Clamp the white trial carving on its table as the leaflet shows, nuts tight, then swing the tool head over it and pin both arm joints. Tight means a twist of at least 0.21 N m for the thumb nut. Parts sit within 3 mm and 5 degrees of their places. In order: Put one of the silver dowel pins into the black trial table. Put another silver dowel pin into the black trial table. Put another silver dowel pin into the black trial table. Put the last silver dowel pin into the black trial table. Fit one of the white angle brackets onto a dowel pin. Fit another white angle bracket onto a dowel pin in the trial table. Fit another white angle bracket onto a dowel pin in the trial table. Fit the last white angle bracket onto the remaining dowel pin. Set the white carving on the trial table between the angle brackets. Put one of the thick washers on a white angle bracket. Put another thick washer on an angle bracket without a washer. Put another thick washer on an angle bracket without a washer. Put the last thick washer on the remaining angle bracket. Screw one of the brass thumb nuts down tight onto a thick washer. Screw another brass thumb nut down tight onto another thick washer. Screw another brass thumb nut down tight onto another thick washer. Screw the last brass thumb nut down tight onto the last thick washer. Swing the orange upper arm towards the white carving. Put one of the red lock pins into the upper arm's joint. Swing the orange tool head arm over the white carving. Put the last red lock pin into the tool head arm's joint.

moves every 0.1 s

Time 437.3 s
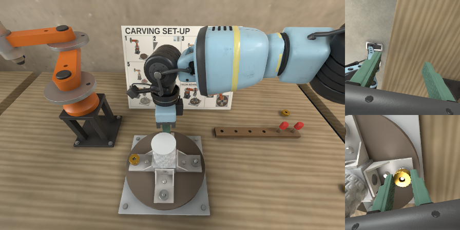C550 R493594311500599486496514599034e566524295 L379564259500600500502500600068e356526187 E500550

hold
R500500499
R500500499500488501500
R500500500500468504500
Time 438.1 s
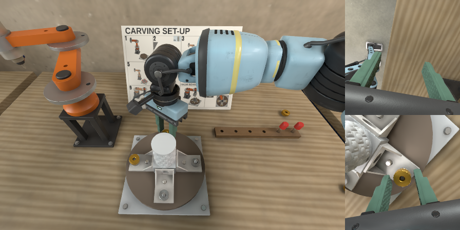C550 R493594311500599486418508557037e566529296 L379564259500600500502500600068e356526187 E500550

R500500500501449507500
R500500500501449507500
R500500500500449507500e501505500
R500500500500449507500
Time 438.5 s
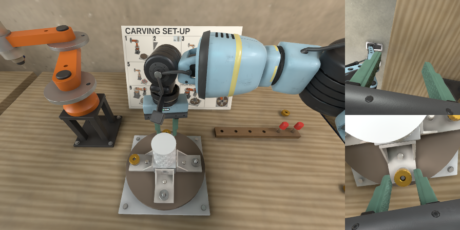C550 R493594311500599486402498483037e567532296 L379564259500600500502500600068e356526187 E500550

R499500500500449508500
R500501500500449508500
R501500500500450507500
R500500500500449507500e500502500
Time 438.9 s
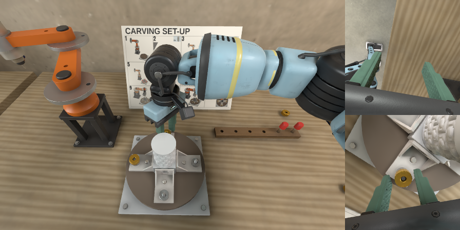C550 R493594311500599486442489419037e567535296 L379564259500600500502500600068e356526187 E500550

R499500500500449508500
R500500500500449508500
R501500500500449507500
R500500500500449507500
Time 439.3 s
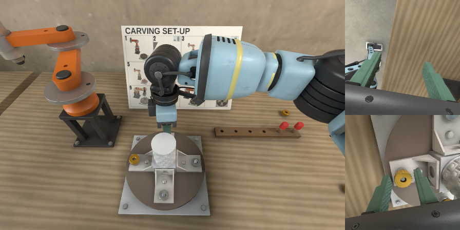C550 R493594311500599486518486403037e567537296 L379564259500600500502500600068e356526187 E500550

R499500500500449508500
R500500500500450507500
R501500500500450507500
R500500500500449508500e500501500
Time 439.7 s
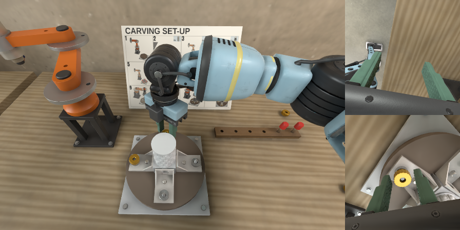C550 R493594311500599486582492443037e567539296 L379564259500600500502500600068e356526187 E500550

R500500500500449508500
R500500500500449507500
R500501500500461505500
R500500500500481503500
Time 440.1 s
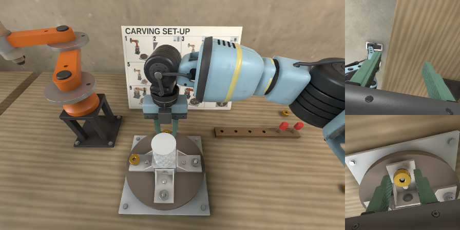C550 R493594311500599486600500503037e567540296 L379565259500600500502500600068e356526187 E500550

R500500500
hold
hold
R500500500500500500463
hold
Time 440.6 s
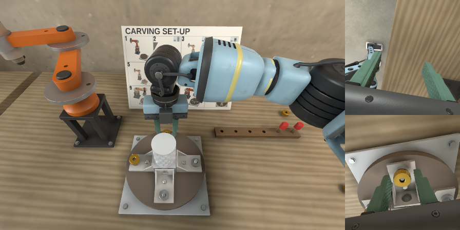C550 R493594311500599486600501505034e567540296 L379564259500600500502500600068e356526187 E500550

hold
hold
R500500500500512498500
R500500500500533495500
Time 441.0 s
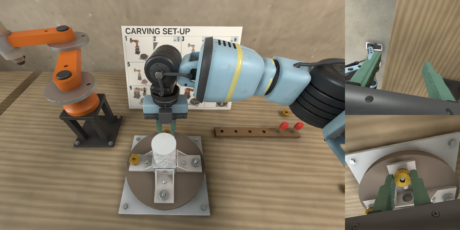C550 R493594311500599486600500498026e567540296 L379564259500600500502500600068e356526187 E500550

R500500500500546493500
R500500500500550492500
R500500500500550491500e498492500
R500500500499550492500
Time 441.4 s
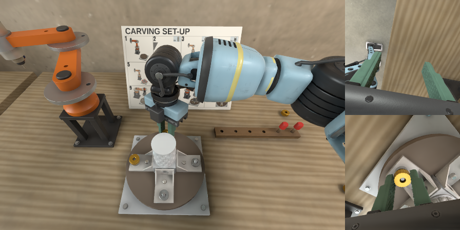C550 R493595311500599487573491432026e567539296 L379565259500600500502500600068e356526187 E500550

R500500500499551492500
R500500500499551492500
R500500500500551492500
R500500500500551492500
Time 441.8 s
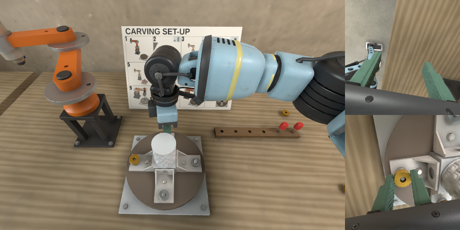C550 R493595311500599487503487401026e567537296 L379565259500600500502500600068e356526187 E500550

R500500500499551493500e500492500
R500500501499551493500
R500500501500550492500
R500500501500550492500
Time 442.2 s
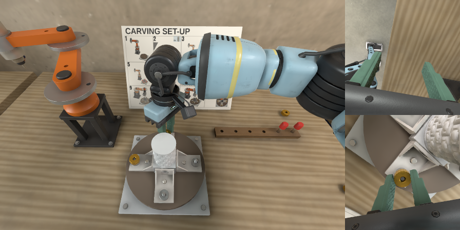C550 R493594311500599486432490427026e567534296 L379564259500600500502500600068e356526187 E500550

R500500501500551493500
R500500501500551493500
R500500501500551492500
R500500501500551492500
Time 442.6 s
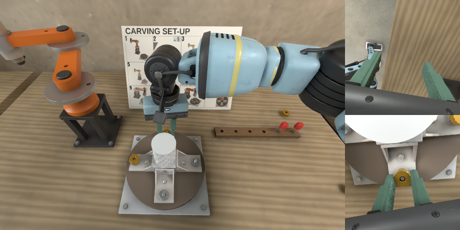C550 R493594311500599486400499496026e567532296 L379564259500600500502500600068e356526187 E500550

R500500501500551492500
R500500501500551492500e499489499
R500499501500539493500
R500499500500519496500
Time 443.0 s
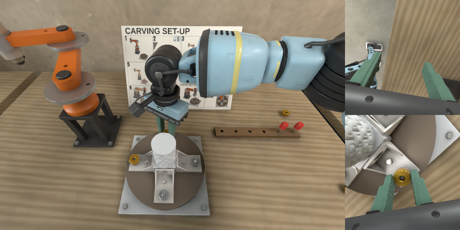C550 R493594311500599486421508561028e566529296 L379564259500600500502500600068e356526187 E500550

R500499500500506499500
hold
hold
R500500500500500499513
